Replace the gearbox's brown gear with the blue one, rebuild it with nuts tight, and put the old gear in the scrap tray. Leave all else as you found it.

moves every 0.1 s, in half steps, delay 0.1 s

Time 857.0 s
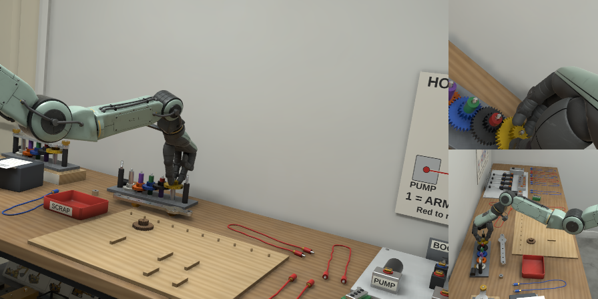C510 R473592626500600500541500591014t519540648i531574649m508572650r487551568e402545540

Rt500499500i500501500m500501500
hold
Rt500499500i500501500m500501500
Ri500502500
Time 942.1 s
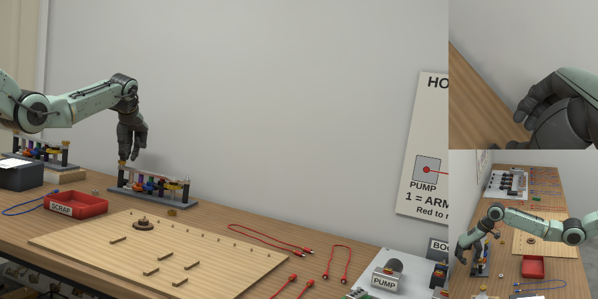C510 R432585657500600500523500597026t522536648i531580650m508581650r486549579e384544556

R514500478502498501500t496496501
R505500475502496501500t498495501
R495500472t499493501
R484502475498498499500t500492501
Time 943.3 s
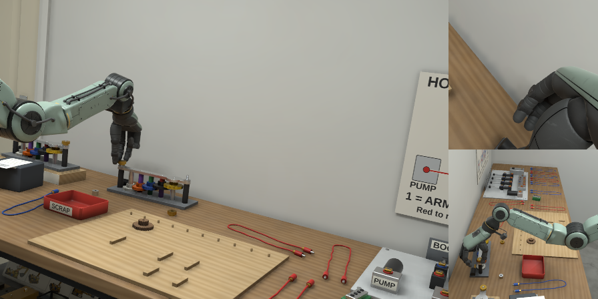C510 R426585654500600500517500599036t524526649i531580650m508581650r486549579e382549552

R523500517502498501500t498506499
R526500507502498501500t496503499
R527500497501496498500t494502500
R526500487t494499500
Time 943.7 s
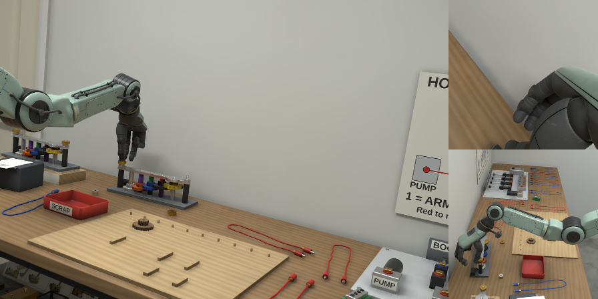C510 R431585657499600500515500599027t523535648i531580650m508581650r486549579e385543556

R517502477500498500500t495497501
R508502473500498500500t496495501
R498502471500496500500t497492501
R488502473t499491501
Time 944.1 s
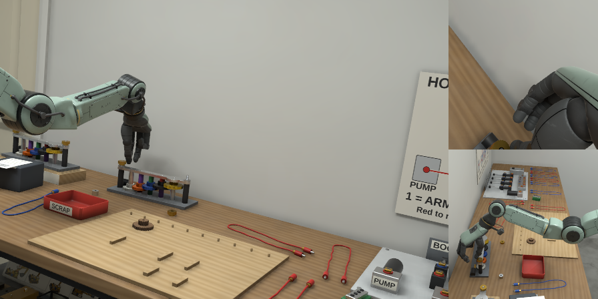C510 R435585653500600500513500599024t517538648i531580650m508581650r486549579e387544554

R477502480499498502500t502491502
R472502489t504493502
R480502496500498500500t506496501
R490502501t507499500
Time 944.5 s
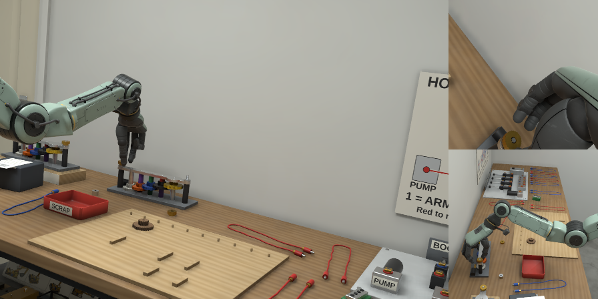C510 R431585649500600500512500599035t515527649i531580650m508581650r486549579e385549550

Rt506502500
Rt504505500
R496498503t502506499
R487498507t501507499
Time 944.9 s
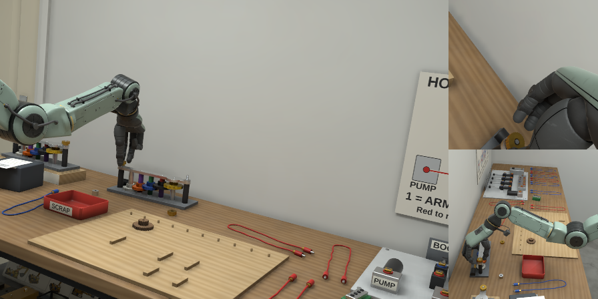C510 R430585649500600500511500599036t521525650i531580650m508581650r486549579e384550550

R479500514500498500500t501508499
R480500521500496500500t501509499
R487500527500496500500t501510498
R502500530500496500500t499511498
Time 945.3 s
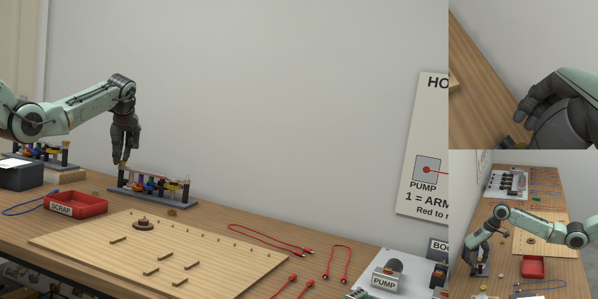C510 R426586652500600500509500600035t522527649i531580650m508581650r486549579e383550551

R512498527
R522498519500496500500t497505499
R526498510t496503499
R525498500t498497501
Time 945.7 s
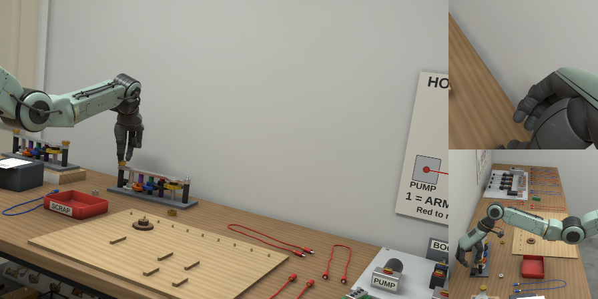C510 R429585657500600499506501600025t521537648i531580650m508581650r486549579e385543556

R522500489503496499500t499495501
R517500482t500495501
R512502474500496500500t500494501
R500502470t500492502
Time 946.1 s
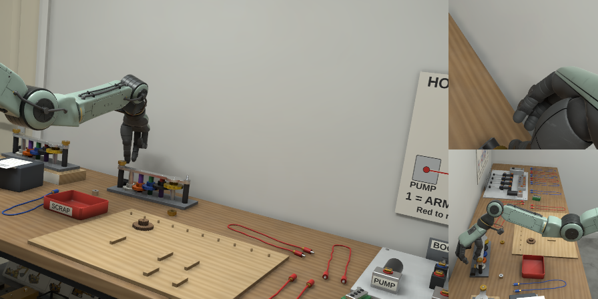C510 R433585655500600501504499600024t519538647i531580650m508581650r486549579e388541555

R490502469497498501500t501490502
R478504474497496501500t502489502
R469504485t504490502
R466504500500496500500t506495501
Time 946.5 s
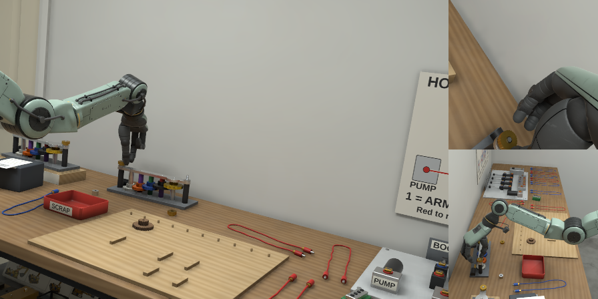C510 R432585649500600500501500600033t516528649i531580650m508581650r486549579e387546551

R467502510t506500500
R476502519499498502500t503503500
R486500526499496502500t502505499
R498498529500496500500t500505499
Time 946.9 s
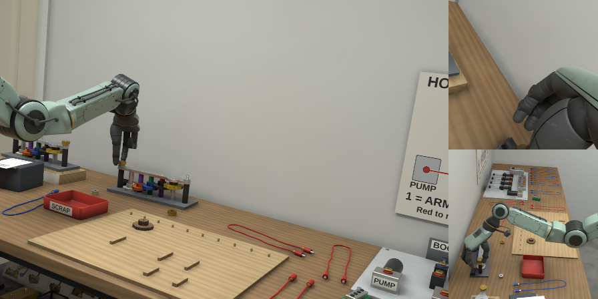C510 R425586652500600500499500600037t522525650i531580650m508581650r486549579e384548552

R508500527t498507499
R518500521500496500500t497505499
R526500512t495504499
R531498501503496499500t494503500
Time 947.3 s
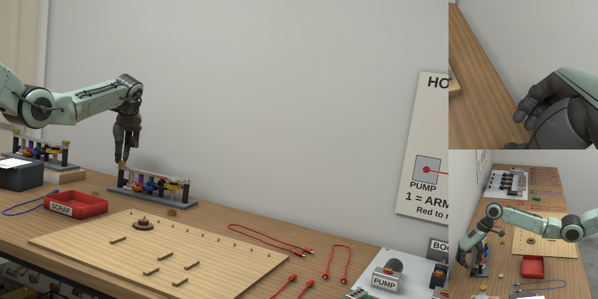C510 R427586658499600499496501600030t524532648i531580650m508581650r486549579e386541556

R530500491t495500500
R524500481500496500500
R513500473t499497500
R502500471500498500500t501496501
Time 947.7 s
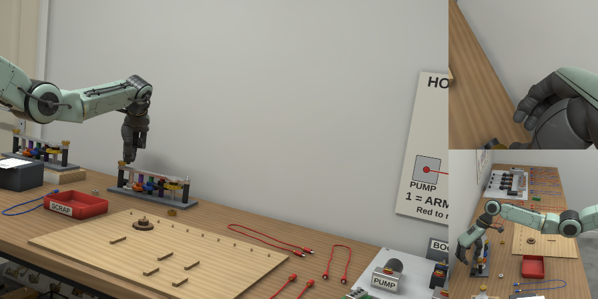C510 R433585655500600500493500600026t517536648i531580650m508581650r486549579e390537556

R491502470500496500500
R481502476t503496501
R472502485500496500500t505496501
R465502497
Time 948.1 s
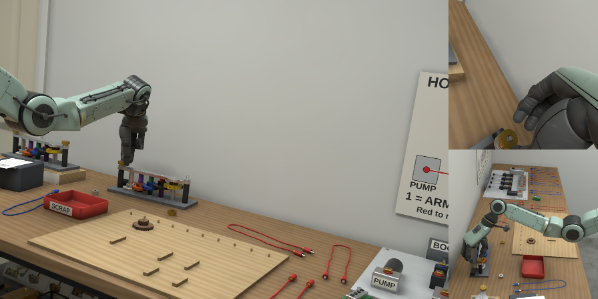C510 R432586649500600501491499600031t515531649i531580650m508581650r486549579e389544552

R464502508499498502500t506500500
R472500519499496502500t506504500
R480500528t504506499
R494500531500496500500t501507499
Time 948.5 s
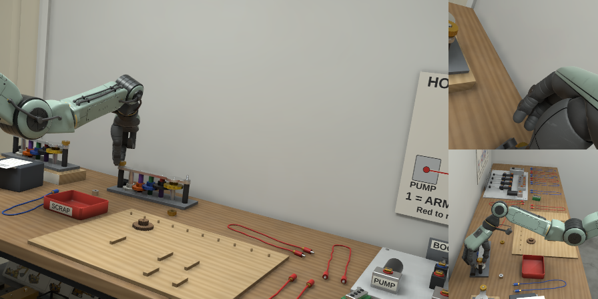C510 R425586651500600500488500599035t522527649i531580650m508581650r486549579e386547552

R506500531
R515498522500498500500t498503500
R524498515500496500500t497502500
R529500505t497500500
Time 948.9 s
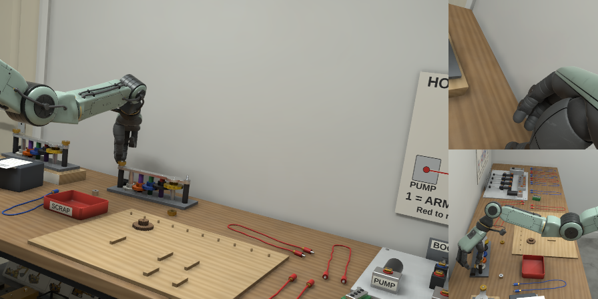C510 R426586657499600500486500599028t522533649i531580650m508581650r486549579e388539557

R528500495501498498500t497498500
R523500483501496498500t497496500
R516500475t498495501
R508500468500496500500t498493501
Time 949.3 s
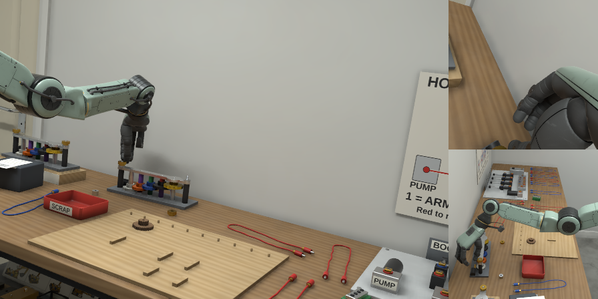C510 R432586656500600500484500599025t519537648i531580650m508581650r486549579e391534558

R498502462t500492501
R484506462499498502500t501492501
R477506467499498502500t502495501
R484504480500498500500t502499501
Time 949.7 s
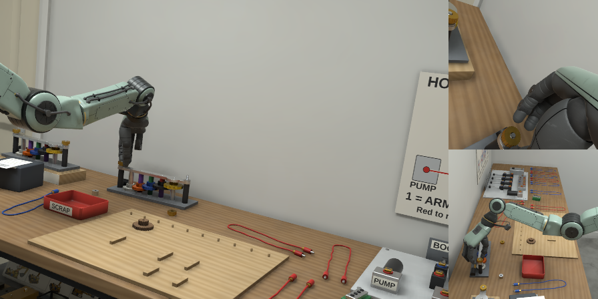C510 R431586648500600500482500598033t518529649i531580650m508581650r486549579e391542552

Rt501503500
hold
hold
hold
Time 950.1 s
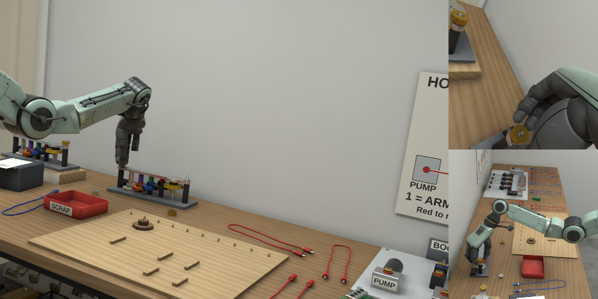C510 R430587646500600500481500598031t519530649i531580650m508581650r486549579e389546550

Rt500503500i500499500m500498500
R500498500500502500500t500506500i500496500m500494500
R500498500500504500500
R500500500500506500500t500505500i500496500m500494500
R499500502500508500500t500505500i500496500m500494500
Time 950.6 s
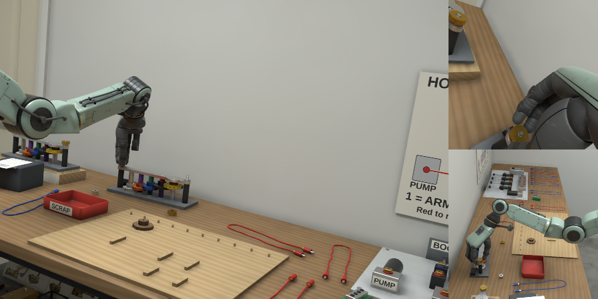C510 R430586646500600500482500598022t519535649i531577650m508576650r486549579e389546550

R499500502500510500500t500500499i500496500m500494499
R500500500500520500500t500500499i500495500m500499499
R500502500500534500500t501508498i499498499m500496498
R498500499500550500500t502520495i498495498m499492496r500500497
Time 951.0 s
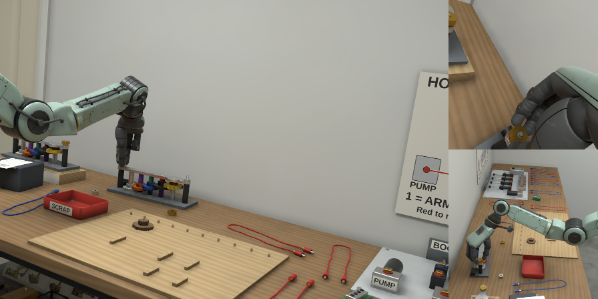C510 R430586647500600500492500600019t519535649i531573650m508573651r486549579e387549549

R498500499500564500500t504529491i498490497m499487495
R497500501498570499500t504530490i498487496m499485494r500500496
R496500503498570499500i498487495r500500497
R498500504499570497500t504528490r500500497
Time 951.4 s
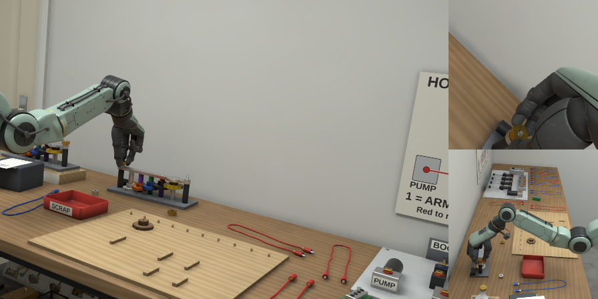C510 R430586646499600500537500593015t519539649i531574650m508572650r486549576e379556548

R498500504499572497500r500500497
R499500502498572499500r500501497
R498500504498572499500
R498500504498572499500r500501497
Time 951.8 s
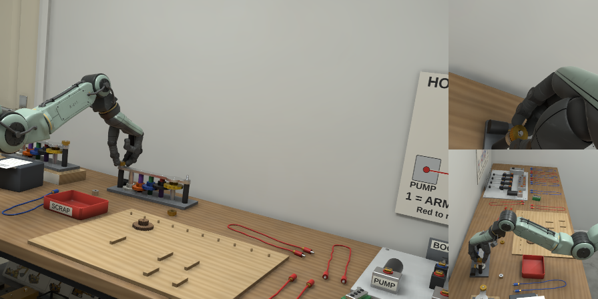C510 R429587646499600500580501560015t518538649i531573649m508572650r486549572e372556551

R498500504498572499500
R498500504498568499500t507528489i498488496r500501497
R499498502498566499500
R499498502498556499500
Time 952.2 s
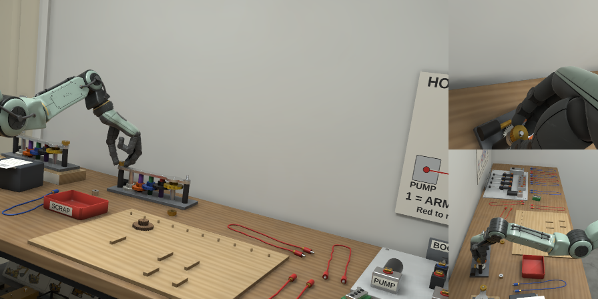C510 R429587646499600500600501510015t516539648i531572649m508573650r486550569e369547561

R501500503498544499500
R501498503500538500500t510528490r500501499
R502498501500528500500
R502498501500514500500t512527490m499484492
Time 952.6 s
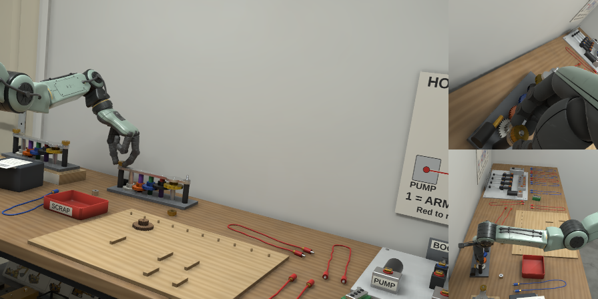C510 R429587647500600500596500473014t514540648i532572649m508573651r486551568e369533570

hold
hold
hold
hold
hold
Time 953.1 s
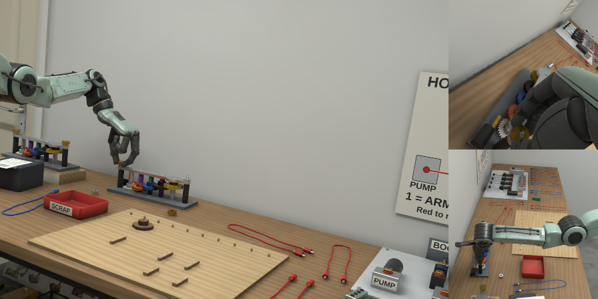C510 R429587647500600500595500468013t517539648i531571649m508573650r486552567e370529571

R501496498
hold
hold
R501496498500500500500t505514496i498495498m500492496
R501496498500498500500t499500500i500500501m500499500
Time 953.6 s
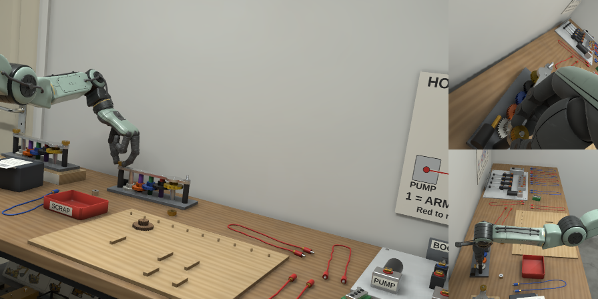C510 R429587647500600500595500468014t517539648i531571649m508573650r486552567e370530571

R501496498500494500500t500499500i500501500m500501500
R501498498500486500500
R501500498500472500500t501501499i500501499m500501499
R500500500500460500500t500500499i500501500m500501500
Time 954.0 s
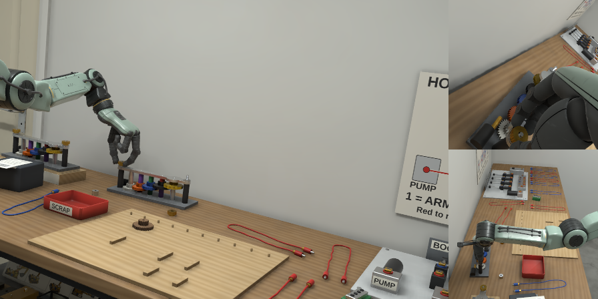C510 R429586647500600500597500477018t517536649i532573649m508574651r486552567e369533570

R498500499500452500500t500497499i500505500m500505500r500500501
R499500497500442500500t501495500i500507501m500508500r500498506
R501502498500434500500r500497508
R501502498502430501500t502498501i499503501m500502500r500497508
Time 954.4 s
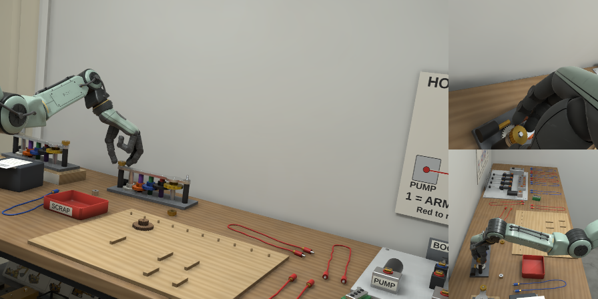C510 R429586647500600500598500517029t518532648i532579650m508581650r486550571e369547561

R500500500502430501500r500499506
R501500498500436500500r500500504
R500500500502448501500t500501500r500500503
R500502500501470503500
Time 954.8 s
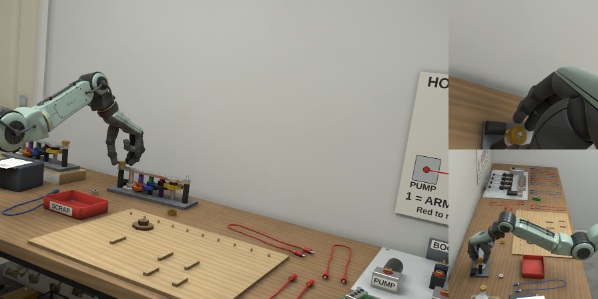C510 R430586646501600499578500563031t519531649i531580650m508581650r486548578e372556552

hold
hold
hold
hold
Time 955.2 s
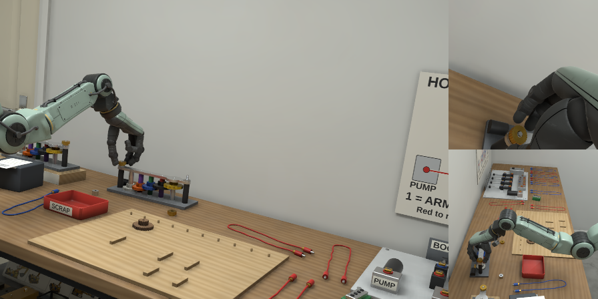C510 R430586646500600500572500570030t519532649i531580650m508581650r487548580e373557550

hold
R497502501
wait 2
Ri500498500m501499500
Rt500504500i500495500m501495500
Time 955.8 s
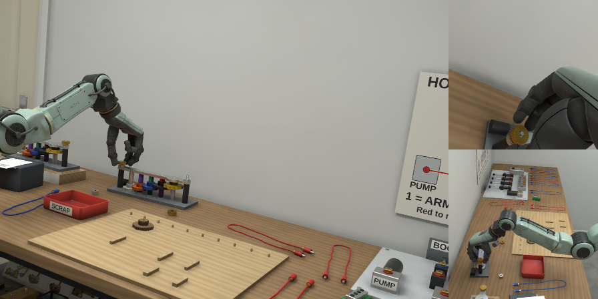C510 R429586646500600500572500569030t519532649i531580650m508581650r487548580e373557550

R500500500500502500500t500505500i500494500m500494500
R500500500500504500500t500505500i500494500m500494500
R500500500500506500500t500504500i500494500m500494500
R500500500500508500500t500499500i500493499m500499499
